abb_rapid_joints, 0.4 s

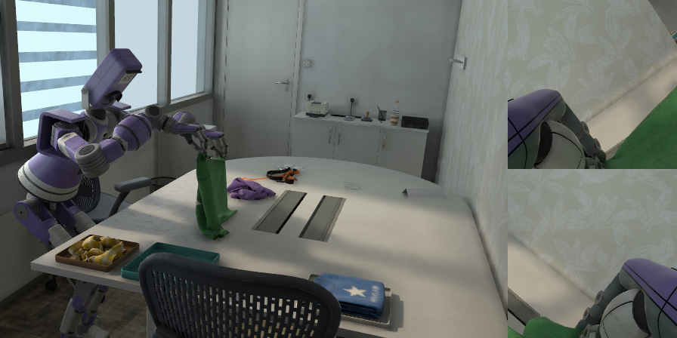R joints 113 45 -57 116 39 -77 54, 619 -118 343, 50 8 -87, 85 14 50, 0, tips 16 40 125, 22 51 126, 8 52 126, -12 47 122. L joints 110 57 -70 121 30 -66 65, 615 170 261, 50 -5 -86, -86 8 -50, 0, tips 15 -39 125, 21 -52 126, 7 -52 125, -12 -46 122. Torso joints 331. Base. Camera 1245 -1916 782, -22 94 -26, 97 24 6
T_ROB_R: MoveAbsJ [113.0,44.5,-57.2,115.7,38.9,-77.0,53.6], vmax, fine, tool0;
T_ROB_R: g_MoveTo 0.0;
T_ROB_R: Set_thumb [15.6,40.4,125.0];
T_ROB_R: Set_index [22.4,51.1,125.9];
T_ROB_R: Set_middle [8.0,51.8,125.5];
T_ROB_R: Set_ring [-12.5,47.3,122.0];
T_ROB_L: MoveAbsJ [110.2,56.9,-70.4,120.8,30.1,-65.7,65.3], vmax, fine, tool0;
T_ROB_L: g_MoveTo 0.0;
T_ROB_L: Set_thumb [15.4,-38.6,125.0];
T_ROB_L: Set_index [21.3,-51.7,126.1];
T_ROB_L: Set_middle [6.8,-52.0,125.5];
T_ROB_L: Set_ring [-12.5,-46.4,122.0];
Set_torso [331.3];
Set_base [0.0,0.0,0.0];

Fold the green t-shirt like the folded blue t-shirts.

T_ROB_R: MoveAbsJ [109.9,47.2,-57.7,122.0,38.3,-79.2,57.0], vmax, fine, tool0;
T_ROB_R: Set_thumb [21.5,86.3,95.9];
T_ROB_R: Set_index [17.4,22.2,109.9];
T_ROB_R: Set_middle [4.7,38.1,117.6];
T_ROB_R: Set_ring [-12.5,47.6,122.0];
T_ROB_L: MoveAbsJ [106.7,59.6,-71.3,126.2,27.7,-67.3,68.1], vmax, fine, tool0;
T_ROB_L: Set_thumb [21.6,-84.9,95.7];
T_ROB_L: Set_index [17.6,-22.7,110.1];
T_ROB_L: Set_middle [4.8,-38.0,117.5];
Set_base [-0.1,-0.2,0.0];
